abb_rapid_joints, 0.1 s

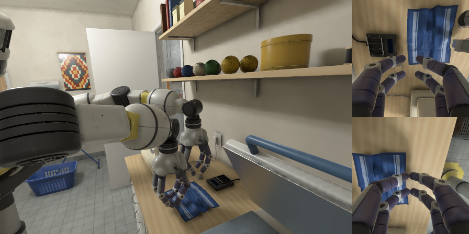R joints 106 13 -115 80 -70 74 40, 753 -60 57, -2 -1 -100, -94 -35 2, 0, tips 30 -16 233, 29 9 233, -29 10 233, -29 -14 233. L joints 103 5 -115 49 -65 81 -125, 908 100 106, 0 -1 -100, -96 -28 0, 32, tips 29 30 234, 29 -28 234, -29 -29 234, -29 28 235. Torso joints 581. Camera 713 -764 592, 12 97 -21, 99 -13 -6
T_ROB_R: MoveAbsJ [106.0,12.9,-114.8,80.4,-69.6,73.7,40.3], vmax, fine, tool0;
T_ROB_R: g_MoveTo 0.0;
T_ROB_R: Set_thumb [29.5,-15.7,232.7];
T_ROB_R: Set_index [29.5,9.4,232.6];
T_ROB_R: Set_middle [-29.5,10.4,233.0];
T_ROB_R: Set_ring [-29.5,-13.6,232.9];
T_ROB_L: MoveAbsJ [102.9,5.5,-114.7,49.1,-64.5,80.9,-124.8], vmax, fine, tool0;
T_ROB_L: g_MoveTo 31.7;
T_ROB_L: Set_thumb [29.5,29.8,234.3];
T_ROB_L: Set_index [29.5,-27.5,234.4];
T_ROB_L: Set_middle [-29.5,-28.5,234.5];
T_ROB_L: Set_ring [-29.5,28.1,234.6];
Set_torso [581.1];

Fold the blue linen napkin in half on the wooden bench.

T_ROB_R: MoveAbsJ [106.0,13.0,-114.8,80.6,-69.7,73.5,40.4], vmax, fine, tool0;
T_ROB_R: Set_thumb [29.5,-11.4,230.6];
T_ROB_R: Set_index [29.5,3.3,230.1];
T_ROB_R: Set_middle [-29.5,3.9,229.4];
T_ROB_R: Set_ring [-29.5,-6.6,229.8];
T_ROB_L: MoveAbsJ [101.2,1.8,-115.1,43.8,-65.8,80.2,-125.5], vmax, fine, tool0;
T_ROB_L: g_MoveTo 23.8;
T_ROB_L: Set_thumb [29.5,25.8,234.3];
T_ROB_L: Set_index [29.5,-22.5,234.4];
T_ROB_L: Set_middle [-29.5,-23.5,234.5];
T_ROB_L: Set_ring [-29.5,23.1,234.7];
